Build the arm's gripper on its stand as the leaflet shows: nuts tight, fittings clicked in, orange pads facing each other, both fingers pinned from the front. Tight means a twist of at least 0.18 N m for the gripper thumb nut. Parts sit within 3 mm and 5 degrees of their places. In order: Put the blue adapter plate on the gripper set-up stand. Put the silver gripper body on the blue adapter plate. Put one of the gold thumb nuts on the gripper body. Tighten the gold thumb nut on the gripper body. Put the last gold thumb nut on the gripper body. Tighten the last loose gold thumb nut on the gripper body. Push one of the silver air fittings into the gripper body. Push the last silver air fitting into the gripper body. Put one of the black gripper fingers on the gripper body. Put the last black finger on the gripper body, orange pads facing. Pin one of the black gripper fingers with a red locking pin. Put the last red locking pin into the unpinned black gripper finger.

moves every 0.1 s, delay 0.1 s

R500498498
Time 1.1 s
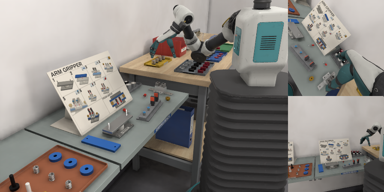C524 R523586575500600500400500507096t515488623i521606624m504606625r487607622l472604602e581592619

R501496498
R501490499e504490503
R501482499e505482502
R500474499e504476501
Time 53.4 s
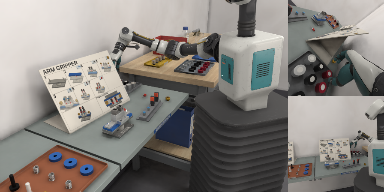C524 R449620609478597492462484409057t515511625i524582626m506582625r490540566l478539559e541588612

R472519484501505501500t500508500i500495500m500495500
R473519483502505501500t500502500i500497500m500496500
R476518482502504501500t500499500i500498500m500499500
R478517481501503501500t500506499i499495499m500496499r500500499
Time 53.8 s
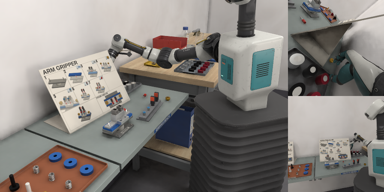C524 R436629603477597494456484412041t515519625i524574626m506574625r490540566l478539559e530596600

R483515481501502500500t500502500i500498500m500499500r500500501
R487513482i500501500r500500501
R491510485
R494506489
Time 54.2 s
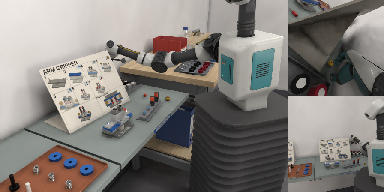C524 R429635596477597495454485413037t515521624i524572625m506573625r490540566l478539559e522598590

R499502494
R501499497
hold
hold
R501499495
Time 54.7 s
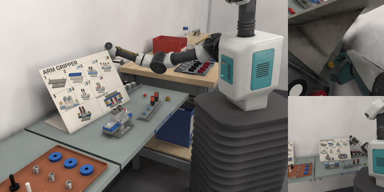C524 R427638593477597496454485413038t515521625i524573625m506573625r490540566l478539559e520599587

R499501492
R498503489500500501500
R498504488
R499506491
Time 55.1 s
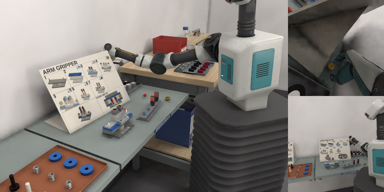C524 R426639590477597496454485413038t515521625i524573625m506573625r490540566l478539559e520600586

R500508494
R501507497
R502505498
R502502499
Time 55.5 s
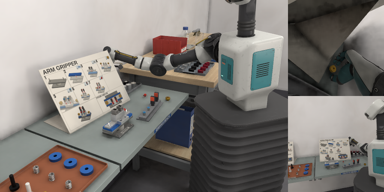C524 R425642588476597495454485413038t515521625i524573625m506573625r490540566l478539559e520601584

hold
hold
hold
Rt500511500i500489500m500490500
Rt500509498i500496499m500496499r500500499
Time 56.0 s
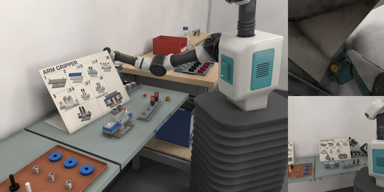C524 R425643588476597496454485413038t515521625i524573625m506573625r490540566l478539559e519601584

Rt502522494i499490497m499490496r500500497l501500498
Rt503531488i498485495m499485494
Rt503529488i498482495m499484494r500500497l501500497
Rm500487495r500500497
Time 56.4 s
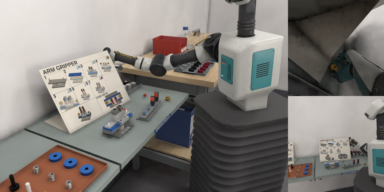C524 R425643588476597496454485413017t516534622i524566624m506564623r490540564l479539558e519601584

Rt503528487i497482494m500487495r500500497l500500498
Rt503528488m500488496r500500497l500500498
Rt503526489i497484495m500489496r500500497l500501498
Rt503523491i498485495m500490496r500501497l500501498
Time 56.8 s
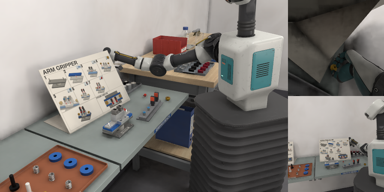C524 R425643588476597496454485413016t515534623i524565625m506563624r490540561l479539555e519601584

Rt502520492i499487496m500492496l500501498
R503497499t502516494i499489496m500493497r500501498l500501498
R503495500t501515495i498490497m500494498r500501498
R503493500t501514495l500501499
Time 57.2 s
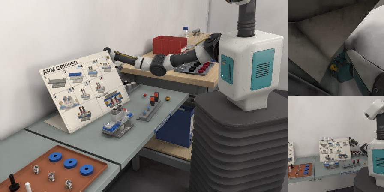C524 R425643588476597496454485413016t515533623i524565625m506563624r490541558l478541552e520601584

R503492500t502516494i498490497r500501499
R503493500t502518494i498489497m500493497r500502499
Rt502520492i498487496m499491496
Rt502522492
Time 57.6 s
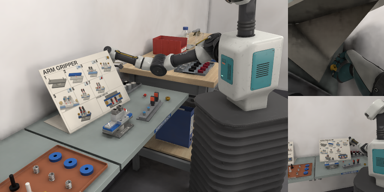C524 R426641588477597496454485413017t515533623i524566625m506563624r490542556l478542551e520601585

Ri498486496
Rt503522492
R504495502
R507489507t503520493i498487496
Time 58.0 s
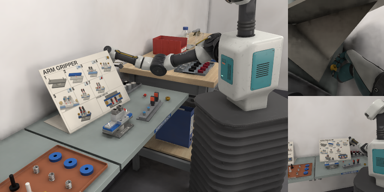C524 R426641588476597496454485413016t515533623i523566625m505562624r490543556l478542551e520601585

R512483514t502519493m500493497
R516479518t502518493i499488496
R520477521t502517494
R522475523
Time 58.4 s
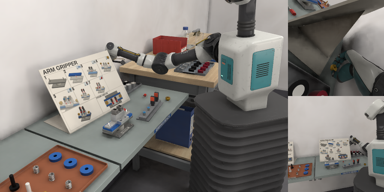C524 R429636594476597496454485413016t515533623i523566625m505562624r490543556l478542551e523600590

R524474522500499499500
R526474518500498499500
R527475515500497500500t501517494m501494498
R528475513500497500500
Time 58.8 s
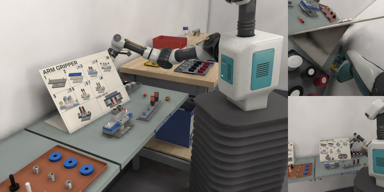C524 R439626603477597496455485412016t515533623i524565625m505562624r490543556l478542551e532596601

R528476512499497500500
R526479510499497500500
R520485507500497500500
R511491502t503516495i498489497
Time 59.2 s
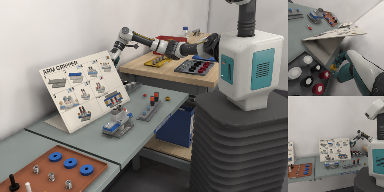C524 R449617609477597494459485410016t514533623i524565625m506562624r490543556l478542551e543586613

Rt503515495m499494498
R501498499i498490497m499495498
hold
hold
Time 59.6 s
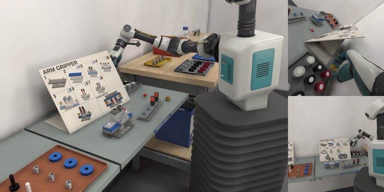C524 R451615610477597494460485409016t515533623i524565625m506562624r490543556l478542551e545584615

R502496499
R503492499e499497498
R503486499e499492498
R503480500e498487496
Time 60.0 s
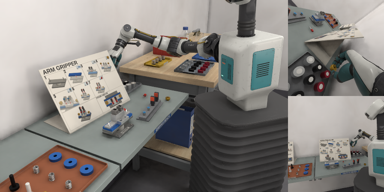C524 R451615610477597494460485410016t515533623i524565625m506562624r490543556l478542551e545583615

R502477499e496486495
R502473499500500501500e496483494
R502471498e495482495
R502473499500500500500e495483495
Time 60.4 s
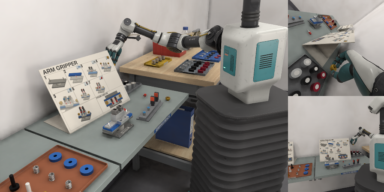C524 R452605610477597494460485410016t515533623i524565625m506562624r490543556l478542551e544576613

R502476499e495484494
R502480498t502516495i498489497e496484495
R501479499e497482495
R501477499e496481495
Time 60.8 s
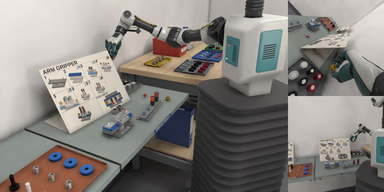C524 R452595610477597494460485410016t515533623i524565625m506562624r490543556l478542551e543569612

R502476499e496480495
R502478498e497481496
R502479499e497481496
R502479499t501515495e497481496
